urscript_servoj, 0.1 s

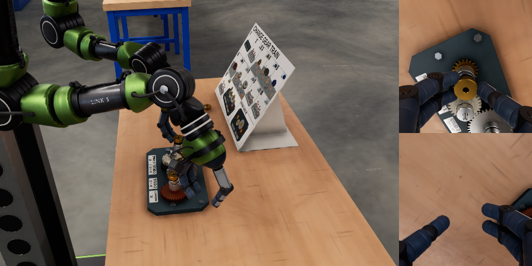R joints 15 -17 121 -20 -69 -150, 391 -340 160, 0 0 -100, -72 69 0, 38, tips 0 -28 145, 12 27 146, -12 27 147. L joints -42 -16 108 -11 -53 -163, 352 2 86, 1 0 -100, 88 -47 0, 19, tips 0 21 145, 12 -15 146, -12 -16 146. Torso joints 845. Base. Camera 327 -951 698, 8 84 -53, 99 -10 -2
servoj([0.2624, -0.2981, 2.1146, -0.3406, -1.1998, -2.6151]) # right
rq_move(178) # right
set_thumb([0.000, -0.028, 0.145]) # right
set_index([0.012, 0.027, 0.146]) # right
set_middle([-0.012, 0.027, 0.147]) # right
servoj([-0.7322, -0.2745, 1.8784, -0.1986, -0.9244, -2.8407]) # left
rq_move(217) # left
set_thumb([0.000, 0.021, 0.145]) # left
set_index([0.012, -0.015, 0.146]) # left
set_middle([-0.012, -0.016, 0.146]) # left
set_torso([0.845])
set_base([0.000, 0.000, 0.0000])

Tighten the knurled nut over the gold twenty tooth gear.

servoj([0.2627, -0.2972, 2.1131, -0.3404, -1.1993, -2.6152]) # right
set_middle([-0.012, 0.028, 0.147]) # right
servoj([-0.7282, -0.2751, 1.8803, -0.1795, -0.9230, -2.8562]) # left
rq_move(247) # left
set_thumb([0.000, 0.008, 0.140]) # left
set_index([0.012, -0.005, 0.142]) # left
set_middle([-0.012, -0.007, 0.143]) # left
